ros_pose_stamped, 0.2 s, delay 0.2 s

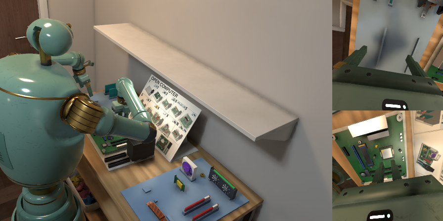R 441 -31 101, 0 0 -100, 96 -28 0, 19. L 468 320 124, 25 -4 -97, -17 -98 0, 110. Base. Camera -404 -942 964, 68 51 -53, 66 -75 11
right_pose: {position: {x: 0.4411, y: -0.0309, z: 0.1012}, orientation: {x: -0.800, y: -0.599, z: -0.001, w: 0.002}}
right_gripper: {position: 0.0193}
left_pose: {position: {x: 0.4678, y: 0.3197, z: 0.1236}, orientation: {x: 0.988, y: -0.086, z: 0.128, w: 0.012}}
left_gripper: {position: 0.1097}
base: {forward: 0.0000, left: 0.0000, turn_left: 0.000}

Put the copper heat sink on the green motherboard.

right_pose: {position: {x: 0.4277, y: -0.0705, z: 0.1312}, orientation: {x: -0.800, y: -0.600, z: -0.001, w: 0.002}}
right_gripper: {position: 0.0283}
left_pose: {position: {x: 0.4677, y: 0.3195, z: 0.1233}, orientation: {x: 0.988, y: -0.087, z: 0.128, w: 0.012}}
